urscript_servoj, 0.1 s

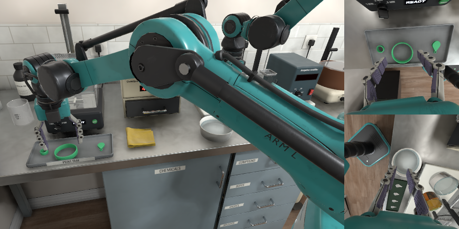R joints 15 15 142 0 90 -60, 414 -280 1050, 0 0 -100, 71 -71 0, 31. L joints -5 71 112 3 85 -31, 792 100 957, 8 -6 -99, -59 -81 0, 87. Torso joints 275. Camera 216 415 1427, 42 -74 -53, -85 -52 4
servoj([0.2643, 0.2595, 2.4741, 0.0045, 1.5659, -1.0524]) # right
rq_move(188) # right
servoj([-0.0864, 1.2477, 1.9466, 0.0486, 1.4787, -0.5471]) # left
rq_move(64) # left
set_torso([0.275])

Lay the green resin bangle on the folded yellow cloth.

servoj([0.2645, 0.2605, 2.4747, 0.0045, 1.5662, -1.0524]) # right
servoj([-0.0896, 1.2806, 1.9583, 0.0493, 1.4883, -0.5434]) # left
